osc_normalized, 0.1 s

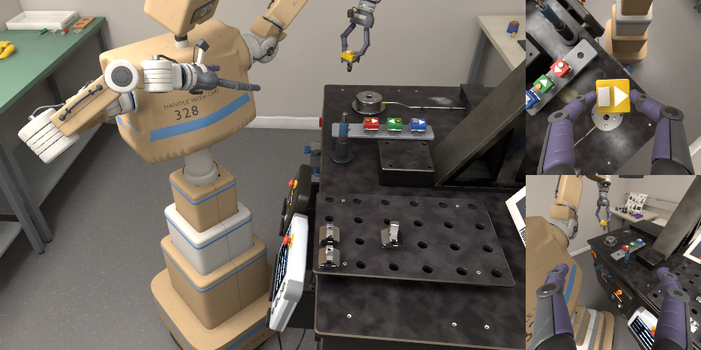R 288 -4 1324, -13 92 -37, 99 12 -6, 126, tips 0 -74 146, 0 74 147. L 128 615 1157, 2 -42 -91, -100 -5 0, 42, tips 0 29 146, 0 -30 147. Base. Camera 1163 -578 1827, -63 47 -62, 62 78 -5

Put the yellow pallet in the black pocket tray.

[0.008, -0.002, -0.002, 0.000, 0.000, 0.000, -1.00, 0.000, 0.000, 0.000, 0.000, 0.000, 0.000, 0.008, 0.001, 0.003, 0.000, 0.000, 0.000, 0.57, 0.000, 0.000, 0.000, 0.000, 0.000, 0.000, 0.071, -0.045, -0.015]
